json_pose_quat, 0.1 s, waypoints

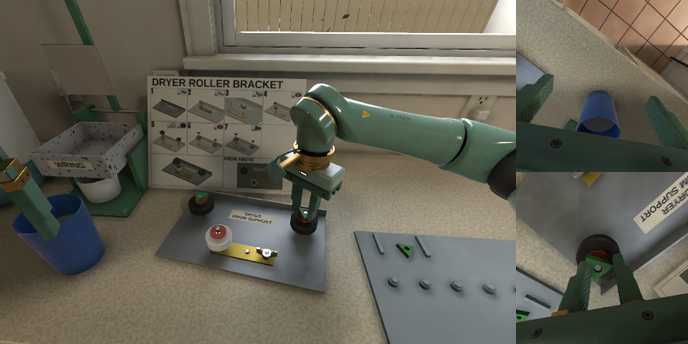R 483 -230 975, 0 0 -100, 88 48 0, 27. L 417 201 1125, 0 0 -100, 0 100 0, 110. Base. Head -18 36. Camera 173 -27 1332, 77 -25 -59, -31 -95 0
{"right": {"position": [0.483, -0.230, 0.975], "rotation": [0.000, -0.509, -0.861, 0.000], "gripper": 0.027}, "left": {"position": [0.417, 0.201, 1.125], "rotation": [0.000, 0.000, -1.000, 0.000], "gripper": 0.110}, "base": [0.000, 0.000, 0.000], "head": [-0.315, 0.629]}

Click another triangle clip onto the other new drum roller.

{"right": {"position": [0.482, -0.230, 0.968], "rotation": [0.002, -0.510, -0.860, 0.000], "gripper": 0.000}, "left": {"position": [0.416, 0.201, 1.125]}, "head": [-0.316, 0.637]}
